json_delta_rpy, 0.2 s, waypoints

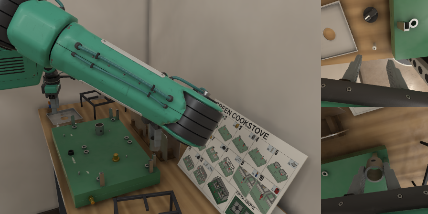R 465 -109 167, 0 0 -100, -12 -99 0, 35. L 227 387 127, 0 0 -100, -35 -94 0, 50. Base. Camera 32 -901 717, 45 79 -42, 87 -48 3

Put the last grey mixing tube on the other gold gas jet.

{"right": {"position": {"x": -30.6, "y": 26.9, "z": 0.3}, "rotation": {"roll": 0.0, "pitch": 0.1, "yaw": 2.0}, "grip": 0.00}, "left": {"position": {"x": -0.1, "y": 0.0, "z": 0.0}}, "base": {"forward": 0.2, "left": 0.1, "turn_left": 0.0}}
